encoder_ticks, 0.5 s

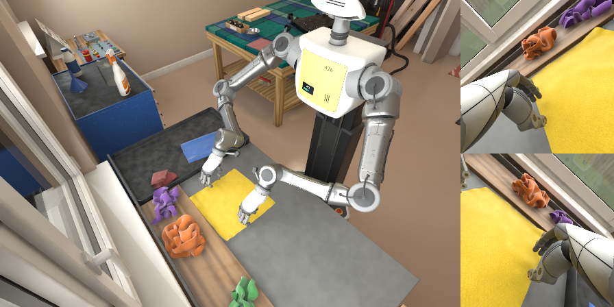R joints 37 40 -66 105 16 -67 70, 620 -132 40, -1 0 -100, 99 13 -1, 40, tips 14 23 134, 25 79 135, 7 79 135, -11 79 131. L joints 36 36 -66 106 11 -78 80, 604 118 39, -1 0 -100, -100 -7 1, 40, tips 14 -23 134, 25 -79 136, 7 -79 135, -11 -80 131. Torso joints 791. Base. Camera 975 611 1061, -37 -59 -72, -81 58 -7
2473,2504,1298,3242,2227,1289,2840,40,14,23,134,25,79,135,7,79,135,-11,79,131,2460,2452,1299,3251,2173,1158,2955,40,14,-23,134,25,-79,136,7,-79,135,-11,-80,131,791,0,0,2048

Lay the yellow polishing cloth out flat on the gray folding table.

2455,2481,1298,3216,2196,1282,2867,40,14,23,134,25,79,135,7,79,135,-11,79,131,2444,2440,1290,3235,2146,1172,2963,39,14,-23,134,25,-78,135,7,-79,136,-11,-80,131,791,0,0,2048
